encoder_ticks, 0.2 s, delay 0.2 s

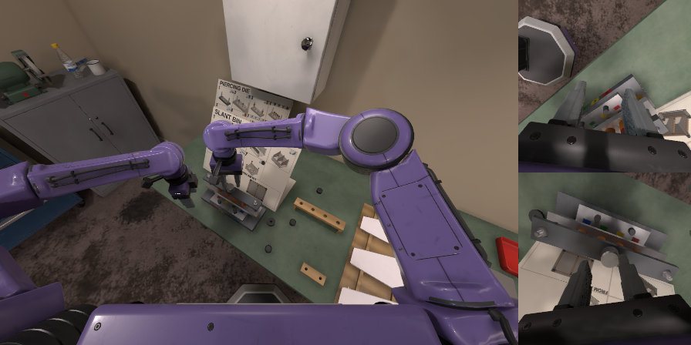R joints 113 -7 60 73 -32 -82 93, 481 101 166, 0 0 -100, 3 100 -1, 40. L joints 114 60 55 119 -61 -86 -4, 441 246 127, 1 0 -100, 99 13 1, 52. Torso joints 787. Base. Head 0 52. Camera 125 2 676, 62 0 -79, 0 -100 0
3336,1963,2733,2875,1680,1117,3103,40,3348,2734,2674,3396,1351,1069,2008,52,787,0,0,2048,2049,2639

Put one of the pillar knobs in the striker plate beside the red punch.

3386,2167,2712,3107,1599,1167,3005,44,3365,2526,2738,3371,1444,1079,2157,51,786,0,0,2048,2049,2639
